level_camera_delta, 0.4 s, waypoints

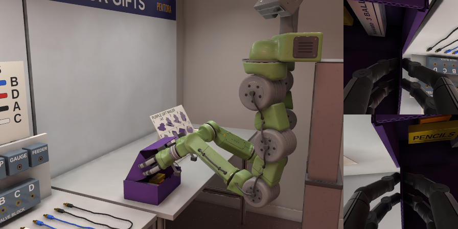R -28 489 1513, -76 52 39, -48 -4 -88, 0, tips 18 -5 147, 18 8 147, -18 8 146, -18 -6 147. L -116 490 1312, -80 52 30, -32 4 -95, 0, tips 18 6 146, 18 -7 147, -18 -8 146, -18 6 146. Base. Camera 635, 0 20 98, 100 0 0

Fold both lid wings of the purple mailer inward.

R511526495514496526500t500506497i500492497m500492497r500507497 L511525495510504528501t500489495i500516492m500513494r500486493 B500500500
